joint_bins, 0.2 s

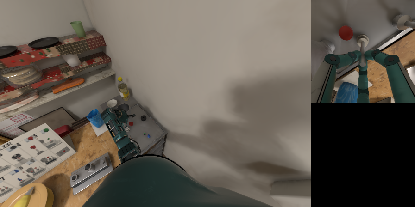R joints -26 29 74 -36 -84 -117, 546 158 953, 0 0 -100, -78 62 0, 6, tips 0 -13 152, 10 6 153, -9 5 152. Torso joints 811. Base. Head -10 50. Camera 106 -14 1701, 63 -11 -77, -18 -98 0

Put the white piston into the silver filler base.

127 128 141 128 116 121 0 128 128 128 128 128 128 128 128 128 128 128 128 128 128 128
